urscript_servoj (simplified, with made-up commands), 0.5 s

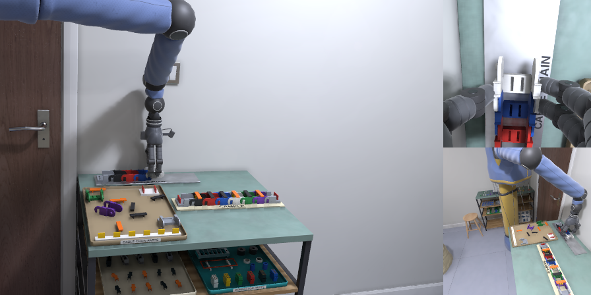R joints 89 28 -125 82 -55 2 -84, 835 -222 51, 1 -1 -100, -64 -76 0, 52, tips 0 -38 177, 15 36 178, -15 37 178. Torso joints 904. Base. Camera -617 -1372 717, 83 48 -29, 52 -85 10
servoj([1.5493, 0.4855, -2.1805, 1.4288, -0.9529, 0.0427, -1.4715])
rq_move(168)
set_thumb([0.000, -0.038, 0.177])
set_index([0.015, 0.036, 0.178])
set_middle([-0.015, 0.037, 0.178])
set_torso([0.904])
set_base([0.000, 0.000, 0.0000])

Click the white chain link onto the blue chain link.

servoj([1.5292, 0.4785, -2.1826, 1.4091, -0.9404, 0.0364, -1.4796])
rq_move(193)
set_thumb([0.000, -0.026, 0.174])
set_index([0.015, 0.027, 0.176])
set_middle([-0.015, 0.027, 0.176])
set_base([0.000, 0.000, 0.0006])
